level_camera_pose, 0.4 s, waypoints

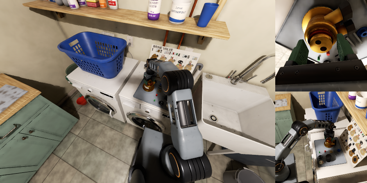R 104 605 551, 0 100 0, 87 0 49, 66. Base. Camera 698, 0 81 58, 100 0 0
R526651388500600500587500549066 B500500500

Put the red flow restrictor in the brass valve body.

R531643379500600500587500549024
